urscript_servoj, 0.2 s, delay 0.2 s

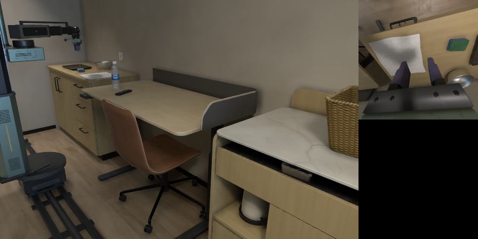R joints -38 156 156 0 -90 40, 609 442 684, 0 0 -100, 3 100 0, 42. Torso joints 832. Base. Camera -420 -2339 915, 61 72 -33, 76 -65 0
servoj([-0.6686, 0.156, 0.156, -0.0001, -1.5722, 0.6966])
rq_move(141)
set_torso([0.832])
set_base([0.000, 0.000, 0.0000])

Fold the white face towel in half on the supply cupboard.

set_torso([0.785])
